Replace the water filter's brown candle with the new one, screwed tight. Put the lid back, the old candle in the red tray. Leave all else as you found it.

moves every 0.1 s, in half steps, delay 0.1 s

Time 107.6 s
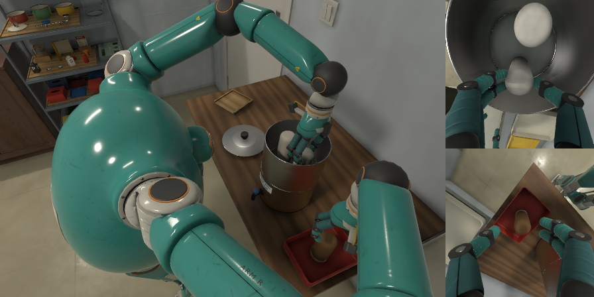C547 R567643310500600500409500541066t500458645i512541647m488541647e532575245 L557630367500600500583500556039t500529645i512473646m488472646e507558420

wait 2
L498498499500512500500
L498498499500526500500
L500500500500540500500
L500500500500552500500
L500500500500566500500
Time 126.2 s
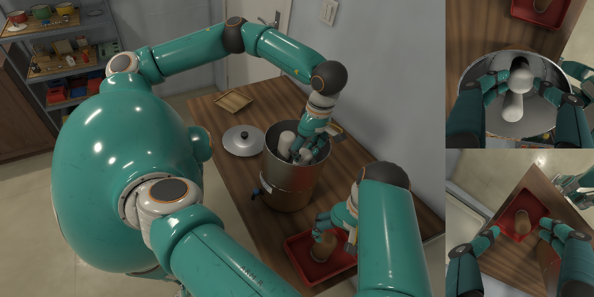C547 R567643310500600500409500541066t500458645i512541647m488541647e532575245 L557629366501600500410500456036t500529645i512476646m488475646e511573426

L499504504499546502500
L499504504501532503500
L499504504502518501500
hold
hold
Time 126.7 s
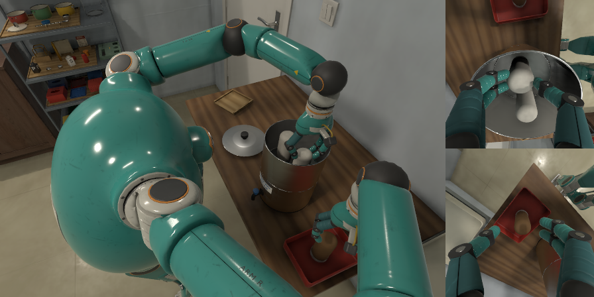C547 R567643310500600500409500541066t500458645i512541647m488541647e532575245 L557629366500600500402500481038t500530645i512475646m488474646e512574426

Lt500475491i500520493m500521493
Lt500491498i500507498m500507498
Lt500501500i500499500m500499500
Lt500502500i500498500m500498500
Lt500503500i500497500m500497500
hold
L501502503500498500500t500503500i500497500m500497500
L502498501500486500500t500503500
L501496498500472500500
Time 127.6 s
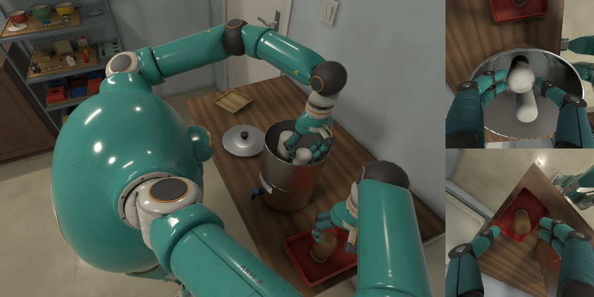C547 R567643310500600500409500541066t500458645i512541647m488541647e532575245 L557629367500600500403500477047t500534645i512471646m488470646e512574426

L498494499500456500500t500501500i500497500m500497500e497486497
L500496500500442500500t500499500i500497500
L500496500500426500500t500499501
L500498500500414500500
L500496500500408500500
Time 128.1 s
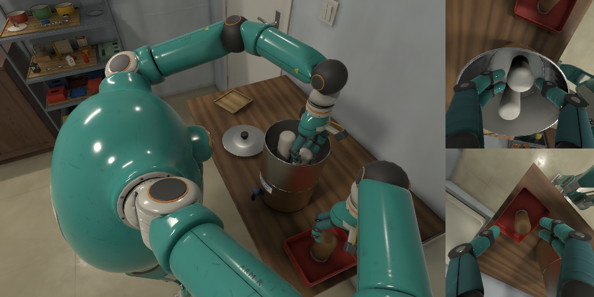C547 R567643310500600500409500541066t500458645i512541647m488541647e532575245 L557628367500600500433500426050t500534645i512468646m488467646e511571425

L501498498500408500500
L502500501500408500500
L500498500500408500500e495482496
L500498500500406500500
L500500500500406500500
